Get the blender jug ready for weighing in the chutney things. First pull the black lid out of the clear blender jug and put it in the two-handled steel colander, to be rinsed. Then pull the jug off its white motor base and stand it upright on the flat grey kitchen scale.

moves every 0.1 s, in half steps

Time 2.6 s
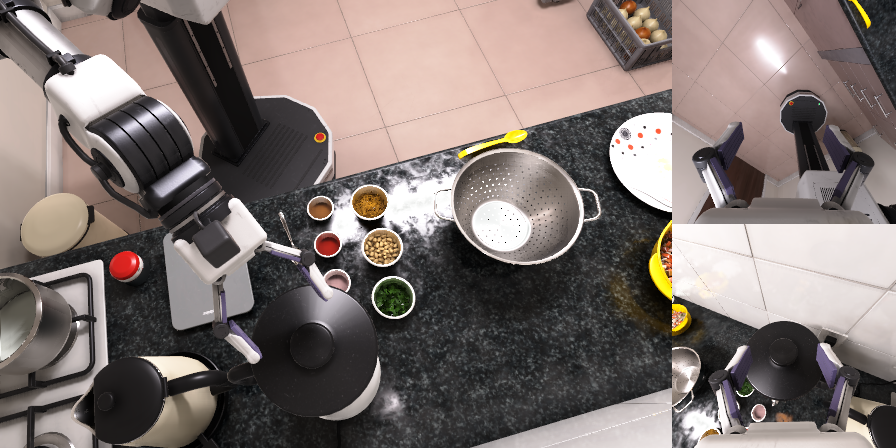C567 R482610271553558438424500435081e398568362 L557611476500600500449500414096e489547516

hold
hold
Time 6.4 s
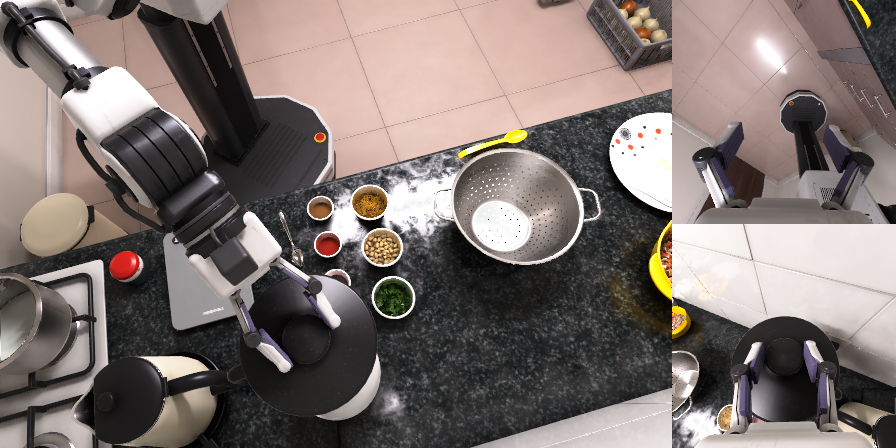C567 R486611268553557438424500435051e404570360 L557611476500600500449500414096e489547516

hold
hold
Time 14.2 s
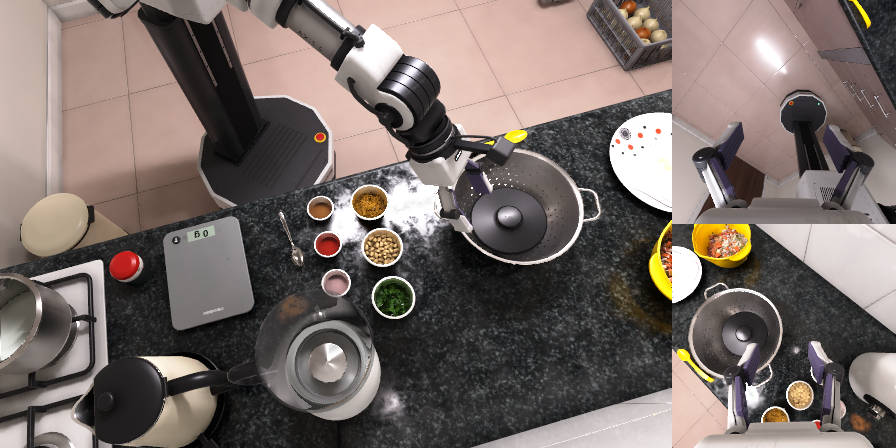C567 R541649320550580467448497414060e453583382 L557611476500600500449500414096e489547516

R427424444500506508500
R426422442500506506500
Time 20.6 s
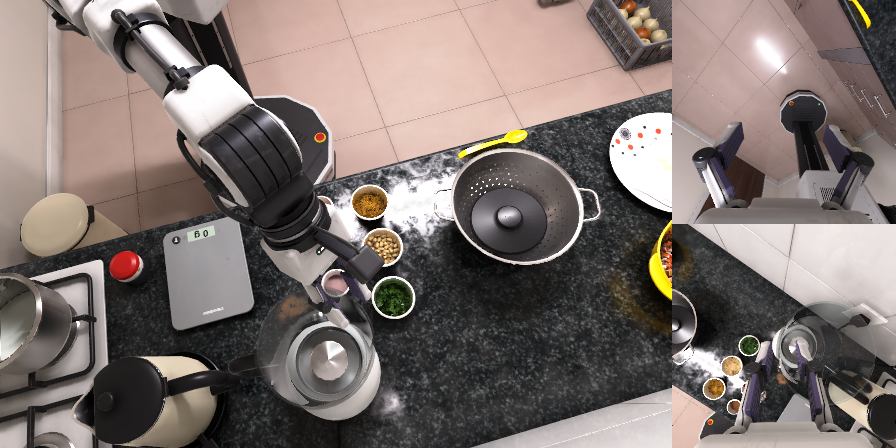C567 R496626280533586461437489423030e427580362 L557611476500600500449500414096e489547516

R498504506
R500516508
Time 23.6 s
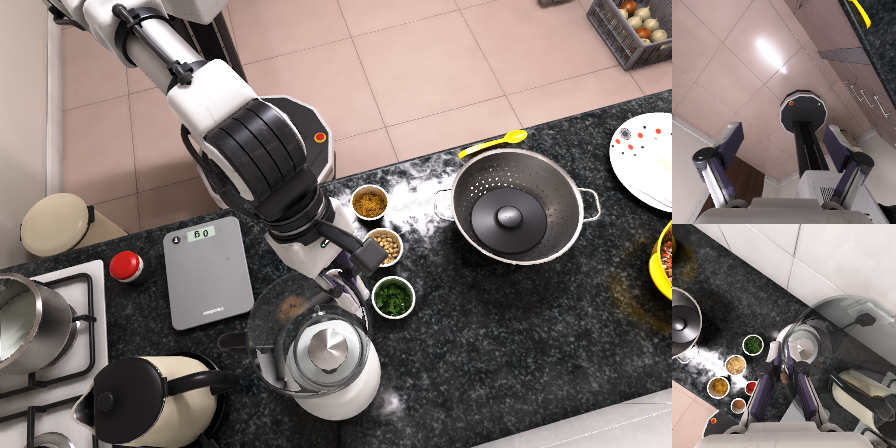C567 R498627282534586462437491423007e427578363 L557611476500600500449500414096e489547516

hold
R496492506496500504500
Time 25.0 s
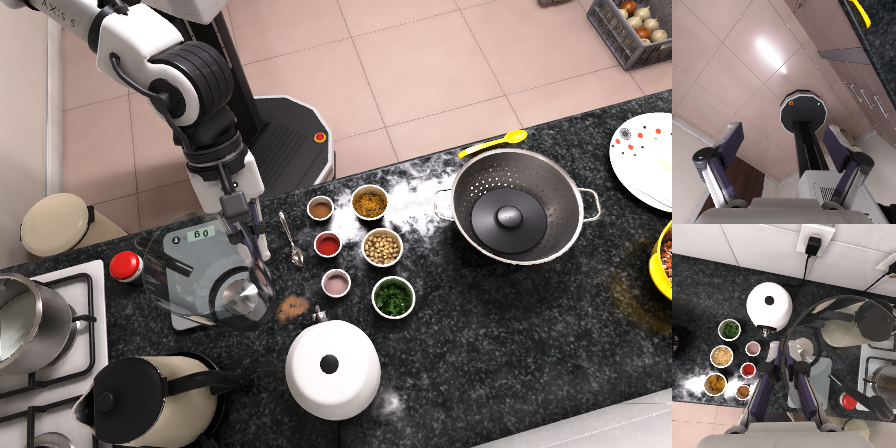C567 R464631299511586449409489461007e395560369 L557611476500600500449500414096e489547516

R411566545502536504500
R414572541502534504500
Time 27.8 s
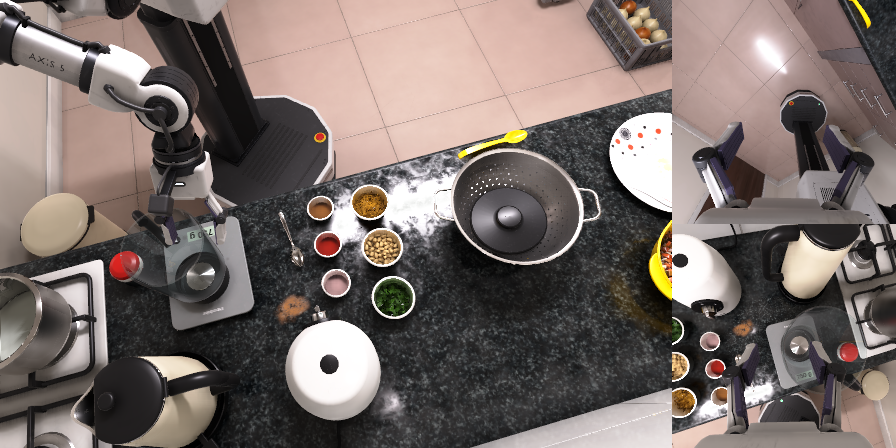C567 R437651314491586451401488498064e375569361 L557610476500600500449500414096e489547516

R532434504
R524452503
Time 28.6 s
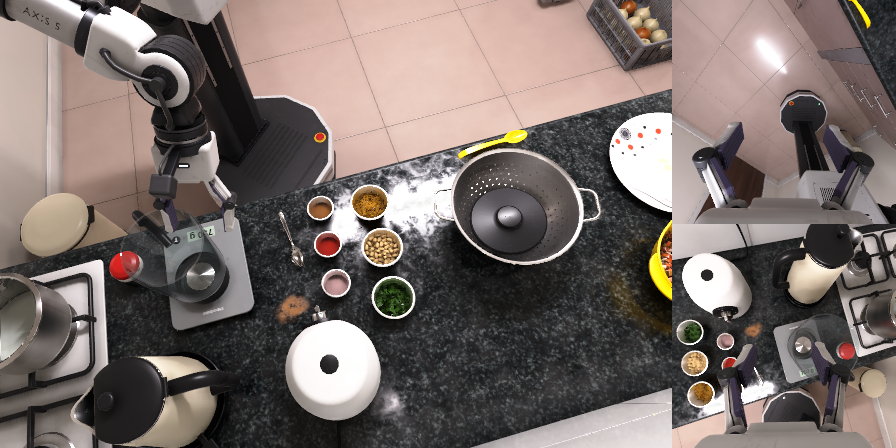C567 R443641314491586451401488498070e381561368 L557611476500600500449500414096e489547516

hold
hold
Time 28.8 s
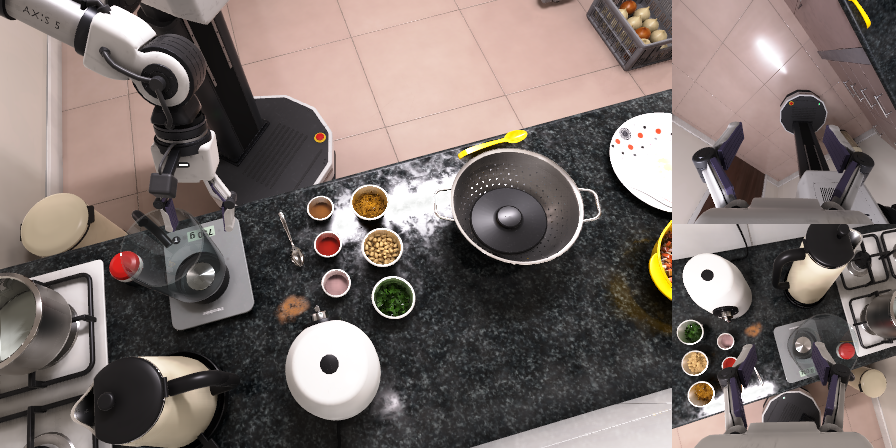C567 R443641314491586451401488498070e381561368 L557611476500600500449500414096e489547516

hold
hold
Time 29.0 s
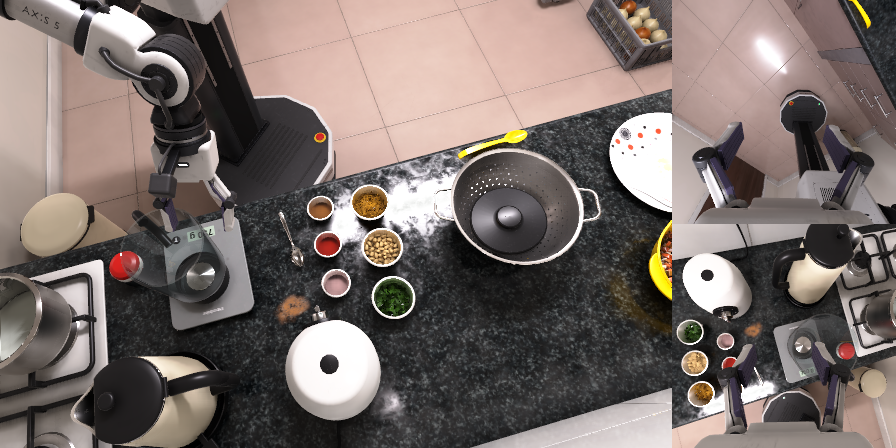C567 R443641314491586451401488498070e381561368 L557611476500600500449500414096e489547516

hold
hold
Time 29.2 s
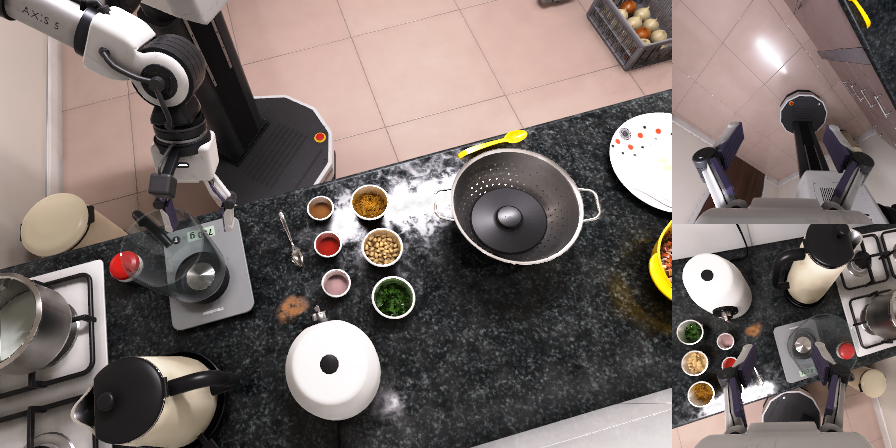C567 R443641314491586451401488498070e381561368 L557611476500600500449500414096e489547516

hold
hold
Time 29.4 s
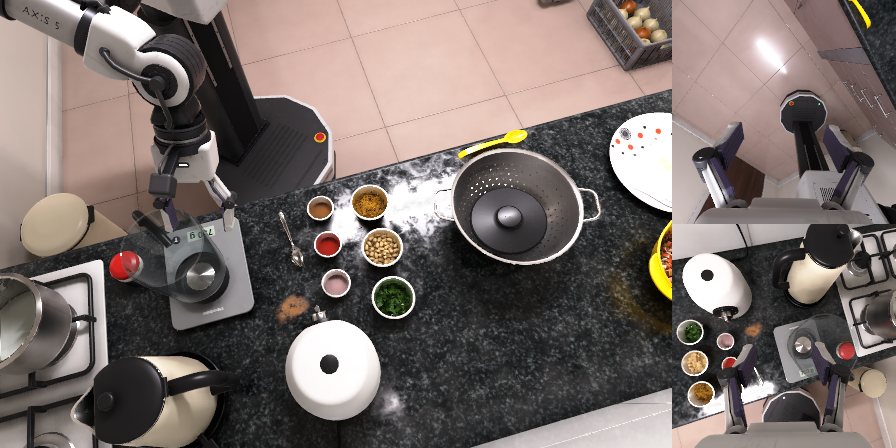C567 R443641314491586451401488498070e381561368 L557611476500600500449500414096e489547516

done
